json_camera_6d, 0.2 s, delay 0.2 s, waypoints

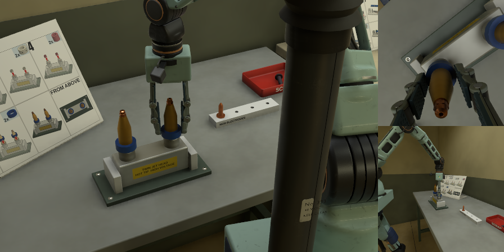R -42 -5 1169, 2 84 55, -100 5 -4, 46. Base. Camera 775, -2 -83 -55
{"arm": {"position": [-0.042, -0.005, 1.169], "rotation": [0.059, 0.545, -0.836, -0.998, 0.047, -0.039], "gripper": 0.046}, "base": [0.000, 0.000, 0.000]}

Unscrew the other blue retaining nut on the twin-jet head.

{"arm": {"position": [-0.043, -0.004, 1.168], "rotation": [0.513, 0.462, -0.724, -0.858, 0.290, -0.423], "gripper": 0.036}, "base": [0.000, 0.000, 0.000]}
